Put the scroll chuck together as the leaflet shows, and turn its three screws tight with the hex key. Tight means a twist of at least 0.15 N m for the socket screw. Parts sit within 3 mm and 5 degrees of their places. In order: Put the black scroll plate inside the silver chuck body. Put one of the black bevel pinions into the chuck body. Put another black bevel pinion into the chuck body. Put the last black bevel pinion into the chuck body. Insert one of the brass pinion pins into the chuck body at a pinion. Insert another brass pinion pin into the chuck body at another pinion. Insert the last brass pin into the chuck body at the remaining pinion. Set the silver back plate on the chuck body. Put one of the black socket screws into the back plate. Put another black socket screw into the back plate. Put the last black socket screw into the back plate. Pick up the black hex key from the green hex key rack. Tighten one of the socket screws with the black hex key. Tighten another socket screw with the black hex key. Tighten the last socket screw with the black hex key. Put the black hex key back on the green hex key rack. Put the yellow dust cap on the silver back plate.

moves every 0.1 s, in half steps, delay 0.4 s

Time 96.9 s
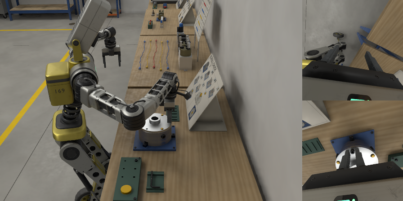C529 R517704565500600500494500400025e480659504 L436692707500600500599500517080e374663733

R493466493500500500505
R483472480
R466484458
R447498439
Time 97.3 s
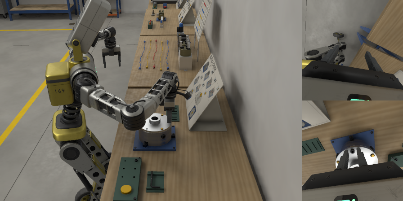C529 R517702564500600500494500400025e480659504 L436692707500600500599500517080e374663733

R438510428
R435518424
R435524426
R437530426
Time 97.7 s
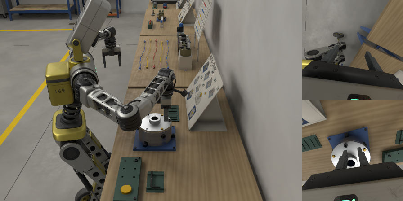C529 R512697558500600500494500400030e476657500 L436692707500600500599500517080e374663733

R440536427
R440540429
R440542431e391480485
R442544433e396484494
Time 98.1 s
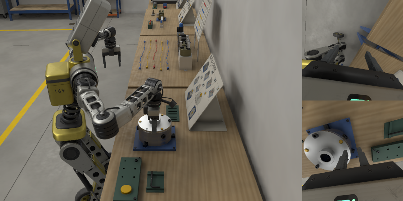C529 R500701543501600500494500400030e455656487 L436692707500600500599500517080e374663733

R452538442
R464528456
R478516475
R493506491
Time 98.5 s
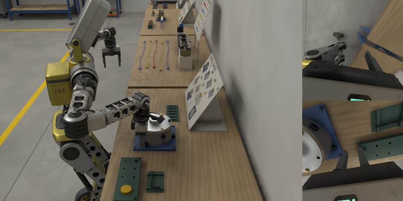C529 R485711525500600500494500400030e431652481 L436692707500600500599500517080e374663733

hold
R500500500
hold
R502508498
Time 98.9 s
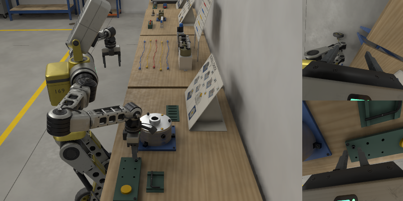C529 R478716517500600500494500400030e417649481 L436692707500600500599500517080e374663733

R503522495
R505530495
R502528498
R500518500
R500508500
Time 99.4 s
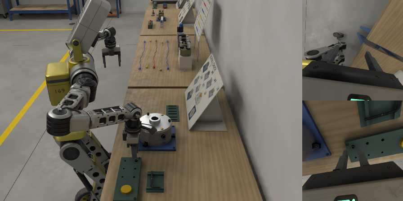C529 R478717517500600500494500400030e417649481 L436692707500600500599500517080e374663733

hold
hold
R500500500500500500470
hold
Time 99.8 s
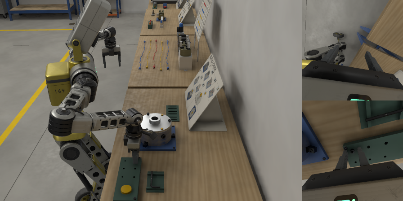C529 R478723516500600500494500400030e419648481 L436692707500600500599500517080e374663733

hold
hold
R500498500
R500492500
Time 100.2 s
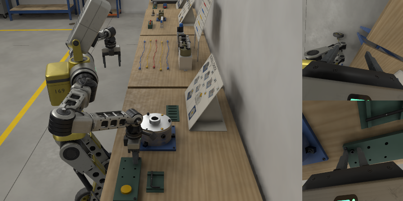C529 R478723516500600500494500400014e419648481 L436692707500600500599500517080e374663733

R500486500
R500474500
R501464504
R504454514
R510446527
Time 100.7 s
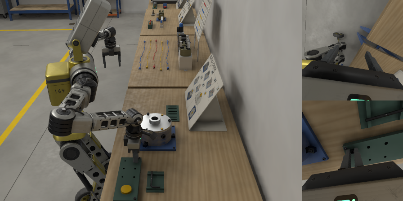C529 R479722516500600500494500400011e418648481 L436692707500600500599500517080e374663733

R519448552
R526454573
R529458583
R530460585
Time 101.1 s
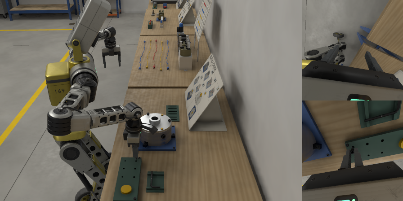C529 R479715518500600500494500400011e418648481 L436692707500600500599500517080e374663733

R529462581
R529464577
R522472560
R514480541
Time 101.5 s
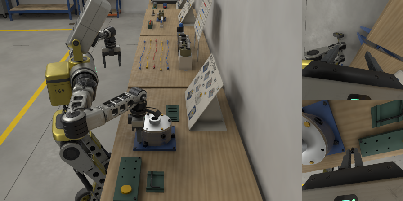C529 R484704532500600500494500400011e433652481 L436692707500600500599500517080e374663733

R505490522
hold
hold
hold
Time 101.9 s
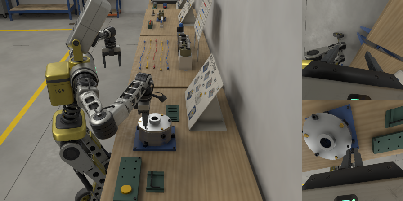C529 R490696548500600499494499400011e455656487 L436692707500600500599500517080e374663733

R502516500
R502532500
R500532498
R500524500
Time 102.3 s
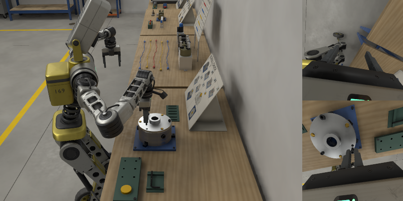C529 R490695551500600500494500400011e459656488 L436692707500600500599500517080e374663733

R500522500
R500522500
R500514500
hold
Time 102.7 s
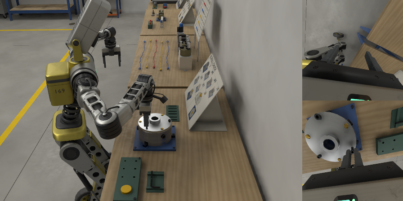C529 R490700551500600500494500400011e458657488 L436692707500600500599500517080e374663733

hold
R500502502500500500514
hold
hold
hold
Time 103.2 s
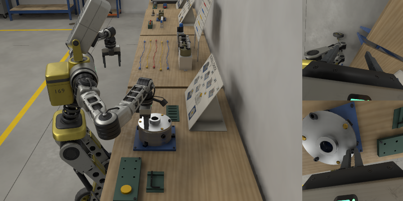C529 R490704551500600500494500400011e457658487 L436692707500600500599500517080e374663733

R500496500
R500482500
R500468498500500500505
R500472486500494498500
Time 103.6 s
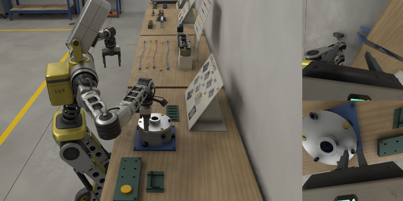C529 R490704551500600500494500400025e457658488 L436692707500600500599500517080e374663733

R498484472495486497500
R497500450491468493500
R499512432486452488500
R497518422484446486500
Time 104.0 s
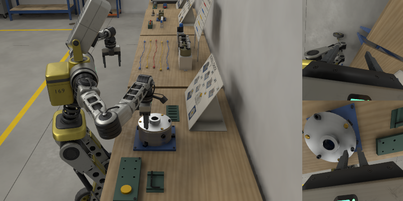C529 R490699550501600500495500400030e458657488 L436692707500600500599500517080e374663733

R497522418484444486500e405486481
R499522417484444486500
R499522417484444486500
R497522418482444486500
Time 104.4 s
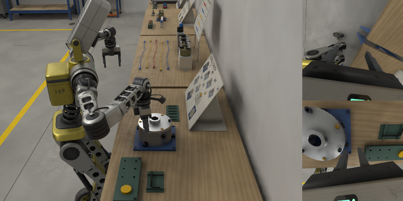C529 R490700538509599493522492403030e447655484 L436692707500600500599500517080e374663733

R499522419482444486500
R499522419484444486500
R499522419484444486500e412488522
R497520420482444486500e429496524
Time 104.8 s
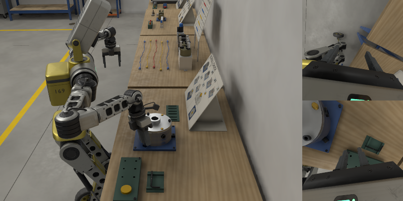C529 R490705520523597488558477422030e424651480 L436692707500600500599500517080e374663733

R497520422482444486500
R499524432484446486500
R500530443486452488500
R503536463491470493500
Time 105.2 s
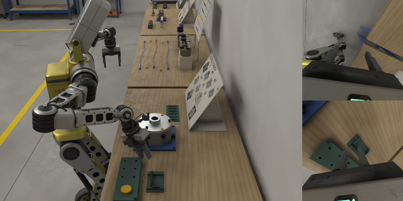C529 R490710502538592490581461456030e404647484 L436692707500600500599500517080e374663733

R503540479e509514495
R503526494
hold
hold
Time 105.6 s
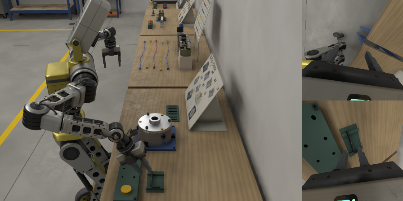C529 R490716488549587497587450493030e394645488 L436692707500600500599500517080e374663733

hold
R508506497500498500483
R516514496500496500500
R516518496
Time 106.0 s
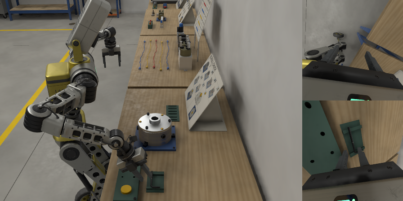C529 R490721486550587497586450495030e396647487 L436692707500600500599500517080e374663733

R514520498
R512518498
R510516499
R506510499
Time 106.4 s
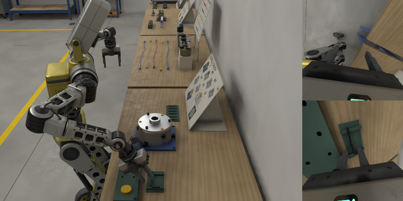C529 R493723486550587498587450496030e398648486 L436692707500600500599500517080e374663733

R502504500500500500487
hold
hold
hold
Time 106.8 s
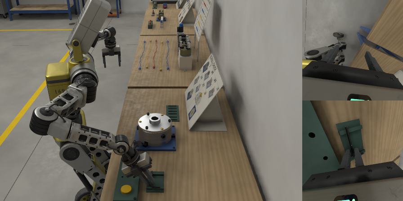C529 R495727485550587498587450496013e402649484 L436692707500600500599500517080e374663733

R500500500
R500496500
R500490500
R500480500
R500472502
R500460512505504503500e490498503
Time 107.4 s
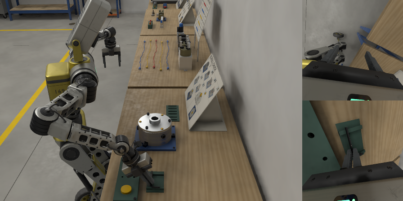C529 R495727485550587498587450496005e402649484 L436692707500600500599500517080e374663733

R499450524509510509500e492498501
R499456538521520517500
R499470551532530528500
R500478559539534533500
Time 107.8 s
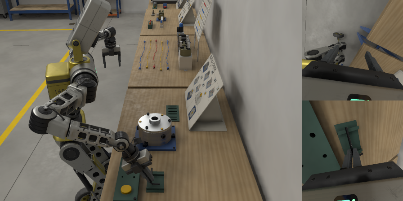C529 R495722486549587498587451496005e401648485 L436692707500600500599500517080e374663733

R499478565539536535500
R499476569537536535500
R500476571539534533500
R501476568539534533500
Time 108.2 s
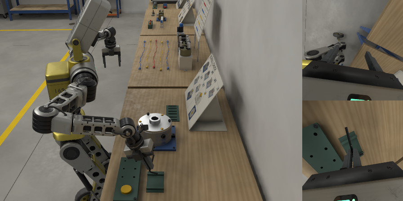C529 R495713495535593507590468472005e404647484 L436692707500600500599500517080e374662733

R501474568539536533500
R501474568539536533500
R501472568537536533500e532514498
R503470568537536533500
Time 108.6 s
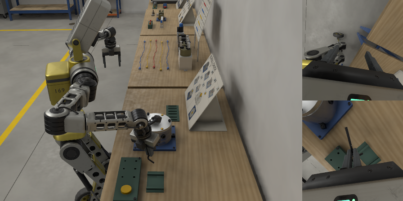C529 R494708508517595525584500446005e415648481 L436692707500600500599500517080e374662733

R505470568539536533500
R505470568539536533500
R505470568539534533500
R505472564539534533500
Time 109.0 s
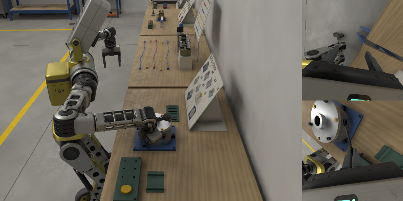C529 R494702526502585552558541430005e423650481 L436692707500600500599500517080e374662733

R506474556537534531500
R507480550530528526500
R506486542523522519500
R504494526512512511500
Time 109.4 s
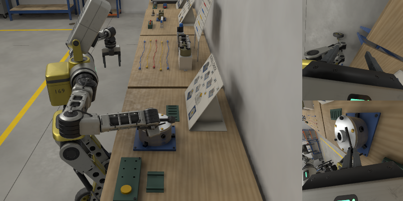C529 R495695541499567575524573436005e427651480 L436692707500600500599500517080e374663733

hold
hold
hold
R500508498
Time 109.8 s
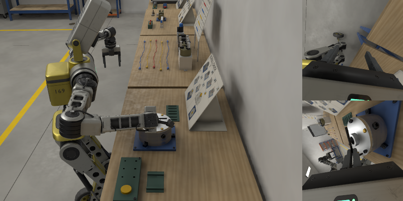C529 R496691551504550586498586450005e427651480 L436692707500600500599500517080e374663733

R499516496500502500500
R499516496
R500510498
R500506500
R500506500500502498500
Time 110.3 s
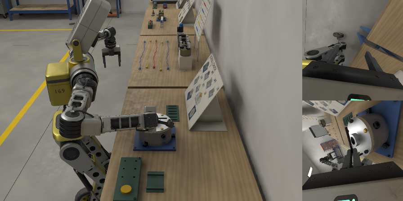C529 R497692551504550586497586450005e427651480 L436692707500600500599500517080e374663733

R500508498500504500500
R500504498500504500500
hold
R500502500
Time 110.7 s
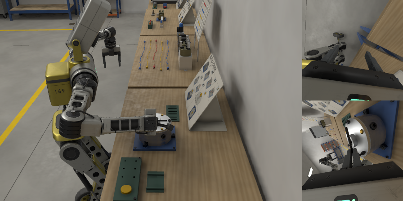C529 R497694551505550586497587450005e427651480 L436692707500600500599500517080e374663733

hold
hold
R500502500500500500525
hold
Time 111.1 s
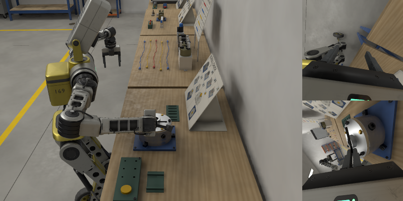C529 R497695551507550586496587450005e426651480 L436692707500600500599500517080e374663733

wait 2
R500500500484500502500
R498502502456498504500
R494506503432496505510
R494508501416498507500
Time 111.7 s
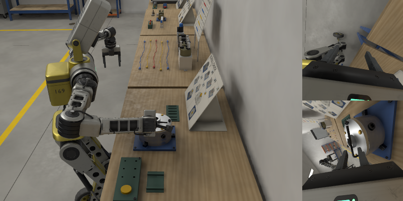C529 R497695551507550586496587450030e426651480 L436692707500600500599500517080e374663733

R497508494410500508520
R501508490412500506500
R502504488428502504520
R502500488452502503500e578522528
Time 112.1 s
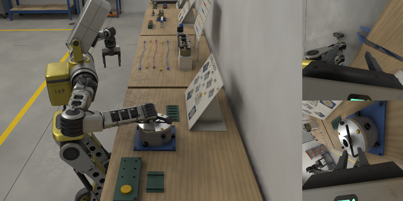C529 R496696551504573568496568427040e430649481 L436692707500600500599500517080e374663733

R499500492474500502500e543506518
R497500496e515500508
hold
hold
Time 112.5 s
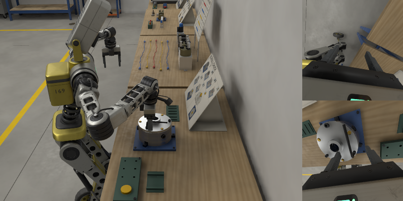C529 R496697549501599512494512401080e453657486 L436692707500600500599500517080e374663733

hold
R514502484
R526502466
R521500447
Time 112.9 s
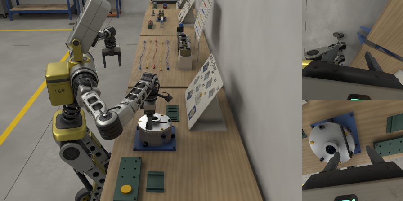C529 R495697548500600500494500400080e458658488 L436692707500600500599500517080e374662733

R507500432
R479500434
R454500444
R435500470
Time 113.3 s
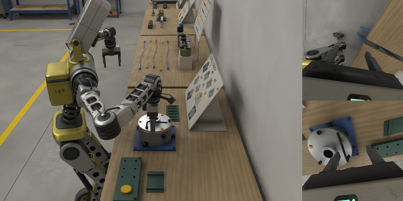C529 R499697543500600500494500400080e457657487 L436692707500600500599500517080e374662733

R427500500
R435500529
R452500551
R479500565
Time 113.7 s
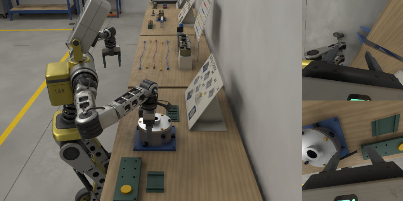C529 R493697530500600501494501400080e442653482 L436692707500600500599500517080e374662733

R506500572
R537502562
R558502543
R569500515
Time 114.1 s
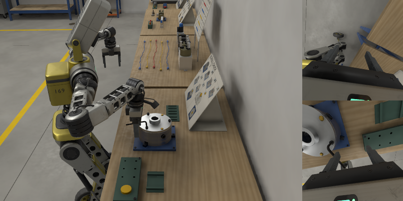C529 R480697537501600500494500400080e434650481 L436692707500600500599500517080e374662733

R571500486500500500500
R557500456
R536500437
R504500429
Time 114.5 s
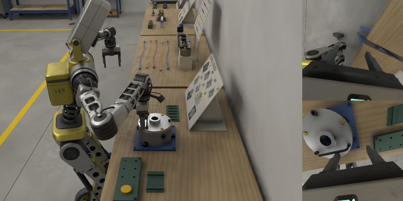C529 R489697549500600500494500400080e454657486 L436692707500600500599500517080e374662733

R475500433
R449500450
R434500473e421476484
R430500504
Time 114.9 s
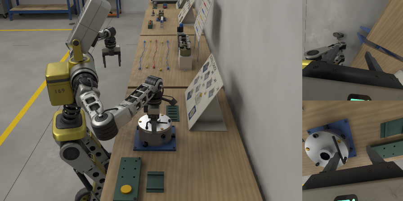C529 R500698539500600500494500400080e455657486 L436692707500600500599500517080e374663733

R436500531
R457500554
R481500569
R512502571
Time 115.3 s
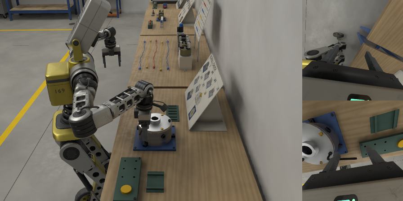C529 R488698530501600500494500400080e437651481 L436692707500600500599500517080e374663733

R539502561
R562500538
R572500510
R566500479
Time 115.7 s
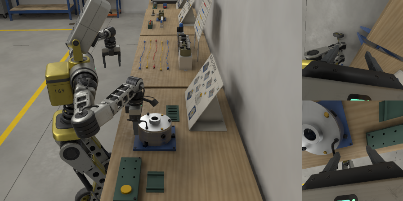C529 R481698542501600500494500400080e439652482 L436692707500600500599500517080e374663733

R554502452
R530500435
R502500429
R471500435
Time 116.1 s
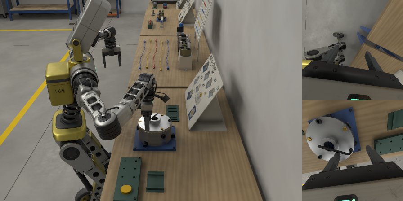C529 R494698548500600500494500400080e457658487 L436692707500600500599500517080e374663733

R447500451
R433500479
R428500506
R440500534e480498499
